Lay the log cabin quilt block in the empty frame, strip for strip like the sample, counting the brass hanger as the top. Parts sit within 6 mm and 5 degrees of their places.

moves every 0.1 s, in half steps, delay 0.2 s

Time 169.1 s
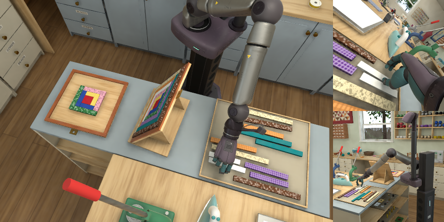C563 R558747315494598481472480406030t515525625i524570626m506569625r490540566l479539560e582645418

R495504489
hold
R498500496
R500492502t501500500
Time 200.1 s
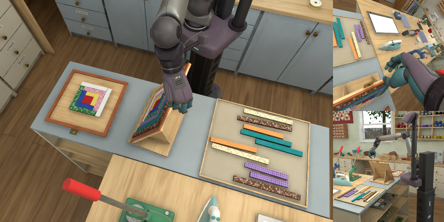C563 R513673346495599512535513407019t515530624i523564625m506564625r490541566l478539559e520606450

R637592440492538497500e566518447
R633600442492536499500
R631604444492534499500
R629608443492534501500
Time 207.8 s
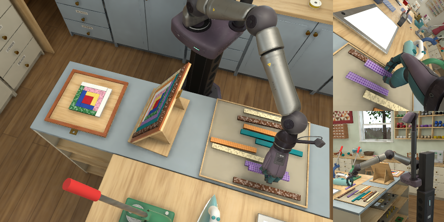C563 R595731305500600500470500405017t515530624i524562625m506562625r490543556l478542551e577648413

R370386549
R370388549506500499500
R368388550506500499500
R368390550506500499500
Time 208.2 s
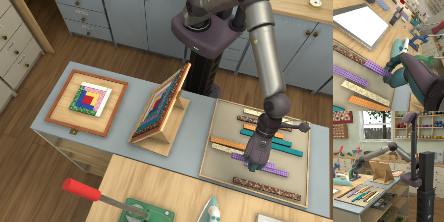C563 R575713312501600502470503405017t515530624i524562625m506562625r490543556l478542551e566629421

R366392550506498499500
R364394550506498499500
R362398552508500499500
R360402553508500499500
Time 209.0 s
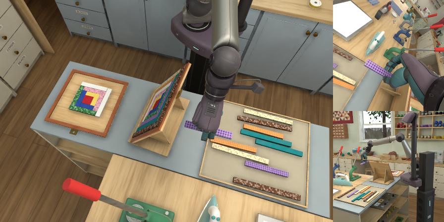C563 R530679328503600510471510405017t515530624i524562625m506562625r490543556l478542551e540610438

R339454559508500497500
R337478559508500499500
R335498561508500499500e450508497
R337526559506500499500e449512491
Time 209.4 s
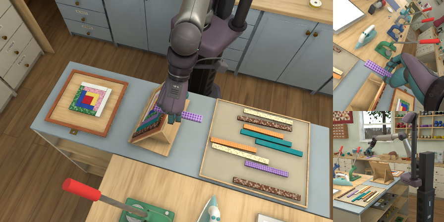C563 R505669337504599513471514405017t515530624i524562625m506562625r490543556l478542551e531608443

R341546559506500499500
R349570556506500499500
R355584555506500499500
R362598552506500499500
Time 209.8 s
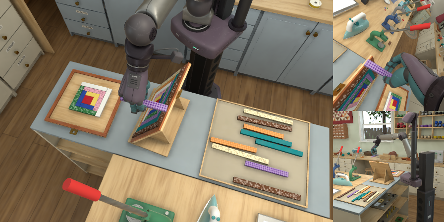C563 R478671346505598518471518406017t515530624i524562625m506562625r490543556l478542551e523609442

R368608548506500499500
R374614547506500499500
R379620545506500499500
R382624546506500499500
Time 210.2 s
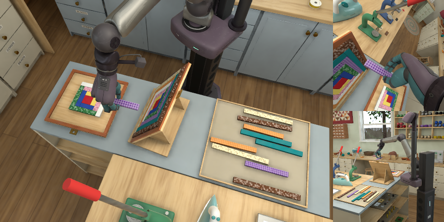C563 R455686354506597521472522407017t515530624i524562625m506562625r490543556l478542551e511614438

R385628544504500498500
R389630542504500498500
R389632542
R393630541502500500500
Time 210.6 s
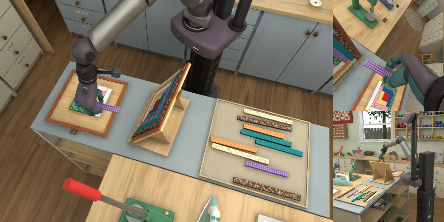C563 R435707361508596525472526408017t515530624i524562625m506562625r490543556l478542551e497624433

R399626540502500500500
R410614535502500500500
R424598530502500500500
R443576524
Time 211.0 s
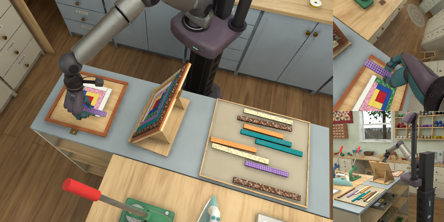C563 R417728368508596527472528408017t515530624i524562625m506562625r490543556l478542551e482638431

R460554518
R477532512
hold
hold
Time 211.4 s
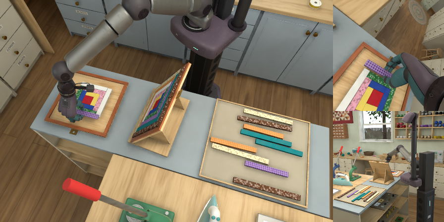C563 R406743372509596528472530409017t515530624i524562625m506562625r490543556l478542551e473651430

hold
hold
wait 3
R502498500
hold
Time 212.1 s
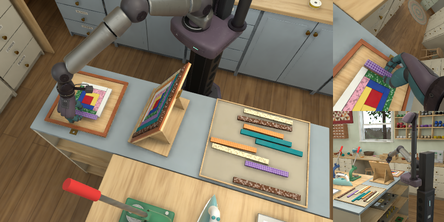C563 R405745372508596528472529408017t515530624i524562625m506562625r490543556l478542551e472653430

hold
R502512500
R502524500e499520488
R502530500
R502524502
R502514504
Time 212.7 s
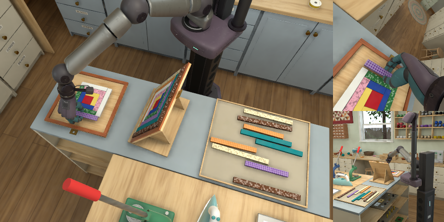C563 R405747372508596528472529408017t515530624i524562625m506562625r490543556l478542551e472654430

R503506506
R503502508
R503498508t501508498i500496499m500496499
Rt500503500i500499500m500499500
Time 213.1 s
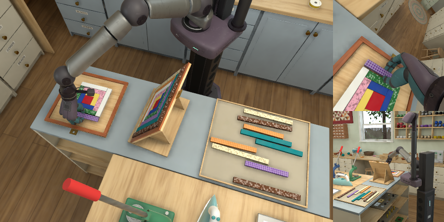C563 R405750372508596528472529408017t515530624i524562625m506562625r490543556l478542551e472656429

Rt500499500i500501500m500501500
Rt500497500i500503500m500503500
Ri500503500m500503500
hold
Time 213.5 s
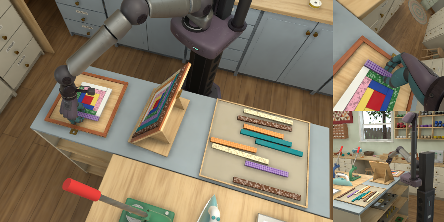C563 R405750373508596528472529408019t515529625i524563625m506564625r490543556l478542551e472655429

Rt500499500i500502500m500502500r500498503l500499501
Rr500498506l501498505
Rr500499504l500498504
Rr500501505l501499506
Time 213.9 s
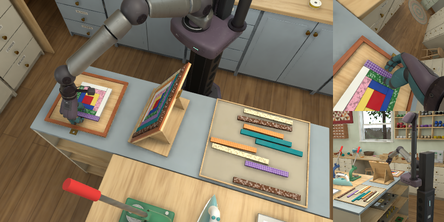C563 R405750373508596528472529408024t515527624i524566625m506567625r490541557l478541551e472655429

Rr500500505
Rr500499505l501499504
Rl500500502
Rl500500501
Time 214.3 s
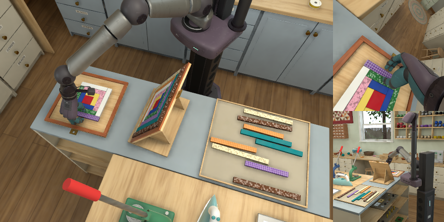C563 R405750373508596528472529408025t515527624i524567625m506567625r490541564l479540558e472655429

hold
R502492502
R502482502
R510468499t500498500i500502500m500501500
R527460495
R552448487i500501500
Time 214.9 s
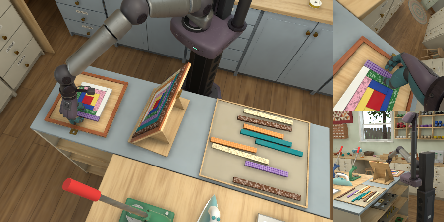C563 R405749373508596528472529408025t515527624i524567625m506567625r490540566l479539559e472654430

R575432478
R597416472498500502500
R614400468
R622392467496500502500
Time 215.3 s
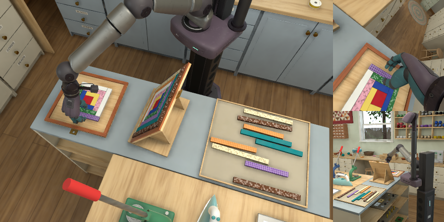C563 R412741371508596528472529408028t515525624i524568625m506568625r490540566l479539559e477646429

R626386465496500500500
R626386465496500500500
R628386465496500500500
R626384465496500502500
